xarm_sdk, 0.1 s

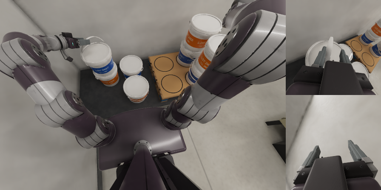R 426 -500 851, 61 -52 61, 42 -45 -79, 94. L 626 245 477, 64 -60 -49, -62 -77 14, 46. Base. Camera 0 -11 899, 39 -8 -92, -19 -98 0
right.set_servo_cartesian([426.0, -500.4, 850.8, -52.6, -3.2, -132.9])
right.set_gripper_position(850)
left.set_servo_cartesian([625.8, 245.2, 477.3, 164.0, -59.4, -24.7])
left.set_gripper_position(416)
base.move(0.0, 0.0, 0.0)

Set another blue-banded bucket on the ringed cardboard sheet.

right.set_servo_cartesian([425.7, -501.0, 850.6, -52.6, -3.3, -132.8])
left.set_servo_cartesian([619.8, 235.4, 477.3, 176.6, -55.9, -35.9])
base.move(0.1, 0.0, 0.0)
